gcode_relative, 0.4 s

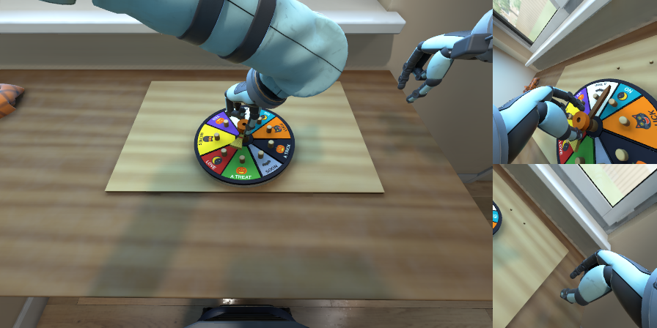R 579 -292 923, 0 0 -100, 100 1 0, 14, tips 13 21 105, 13 58 106, 5 37 62. L 562 4 855, 0 0 -100, -58 -81 0, 11, tips -1 -22 104, 26 -54 105, 6 -38 59. Base. Head 0 35. Camera 268 -2 1155, 54 0 -84, 0 -100 0

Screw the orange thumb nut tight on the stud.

T1 G91 G1 X0.0 Y0.0 Z0.0 A0.0 B0.0 C0.0 S13.7
T2 G91 G1 X-0.1 Y-0.1 Z-0.7 A0.0 B0.0 C0.0 S21.5
T2 M100 (thumb) 14.9 5.9 0.2
T2 M100 (index) -13.5 -6.3 0.1
